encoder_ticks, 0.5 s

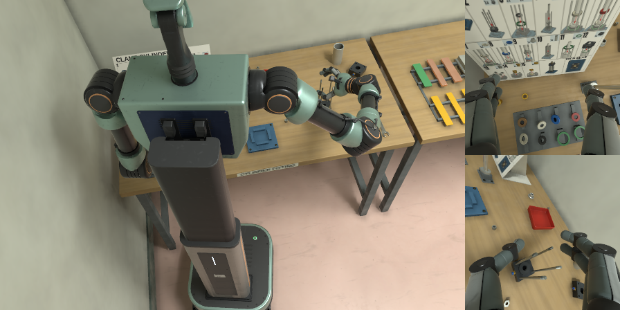R joints -7 49 77 113 -54 -37, 500 -409 1054, 58 63 -52, 79 -27 55, 57, tips 0 -38 145, 12 37 146, -12 36 146. L joints -12 0 131 0 -90 90, 438 237 1093, 48 0 -88, 0 -100 0, 126, tips 0 75 145, 12 -74 147, -12 -74 147. Torso joints 943. Base. Camera -661 -239 2317, 54 11 -84, 7 -99 -9
1965,2607,2927,3334,1430,1626,57,0,-38,145,12,37,146,-12,36,146,1913,2048,3536,2047,1020,3072,126,0,75,145,12,-74,147,-12,-74,147,943,0,0,2048

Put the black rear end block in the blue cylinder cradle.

1957,2603,2974,3204,1422,1498,63,0,-41,145,12,39,146,-12,39,146,1913,2048,3536,2047,1020,3071,126,0,75,145,12,-74,147,-12,-74,147,943,0,0,2048
